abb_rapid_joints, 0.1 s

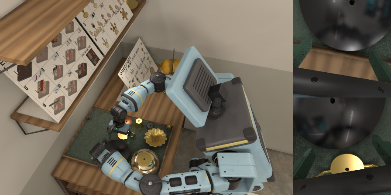R joints 116 17 -92 70 92 -75 -24, 613 -49 47, 5 20 -98, 97 -23 0, 110. L joints 112 16 -83 52 92 -85 -68, 653 116 47, -5 -20 -98, -97 23 0, 109. Torso joints 368. Base. Camera 375 717 1274, 6 -67 -74, -100 -8 -1
T_ROB_R: MoveAbsJ [115.6,16.8,-91.5,70.3,91.9,-75.1,-23.6], vmax, fine, tool0;
T_ROB_R: g_MoveTo 109.6;
T_ROB_L: MoveAbsJ [112.4,15.8,-83.4,52.3,92.4,-84.7,-67.9], vmax, fine, tool0;
T_ROB_L: g_MoveTo 109.4;
Set_torso [368.0];
Set_base [0.0,0.0,0.0];

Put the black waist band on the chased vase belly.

T_ROB_R: MoveAbsJ [115.7,16.8,-91.5,70.2,91.9,-75.2,-23.6], vmax, fine, tool0;
T_ROB_L: MoveAbsJ [112.9,15.9,-84.3,52.4,93.2,-84.3,-67.9], vmax, fine, tool0;
Set_torso [367.0];
